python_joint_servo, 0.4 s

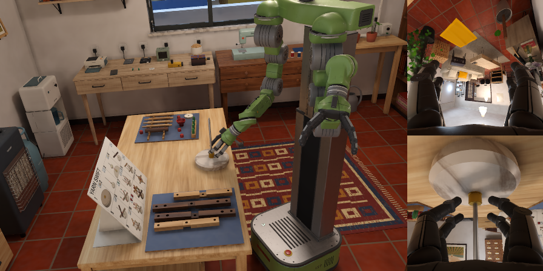R joints -33 -42 46 83 114 84 140, 436 -152 70, 59 -37 -72, 53 85 0, 48, tips 19 -32 146, 18 32 146, -18 32 146, -18 -32 146. L joints 57 0 61 100 128 153 20, 393 576 470, 54 47 -70, -65 76 0, 126, tips 18 74 147, 18 -74 147, -18 -74 147, -18 74 147. Torso joints 826. Base. Camera 1060 1239 1032, -33 -80 -50, -91 42 -7
right.servo_j([-0.575, -0.733, 0.807, 1.448, 1.989, 1.460, 2.443])
right.gripper.move(0.048)
right.move_thumb(0.019, -0.032, 0.146)
right.move_index(0.018, 0.032, 0.146)
right.move_middle(-0.018, 0.032, 0.146)
right.move_ring(-0.018, -0.032, 0.146)
left.servo_j([0.987, -0.001, 1.061, 1.744, 2.234, 2.677, 0.346])
left.gripper.move(0.126)
left.move_thumb(0.018, 0.074, 0.147)
left.move_index(0.018, -0.074, 0.147)
left.move_middle(-0.018, -0.074, 0.147)
left.move_ring(-0.018, 0.074, 0.147)
torso.move(0.826)
base.move(0.000, 0.000, 0.000)

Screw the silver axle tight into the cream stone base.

right.servo_j([-0.514, -0.698, 0.786, 1.419, 2.027, 1.390, 2.422])
right.move_thumb(0.018, -0.032, 0.146)
right.move_middle(-0.018, 0.031, 0.146)
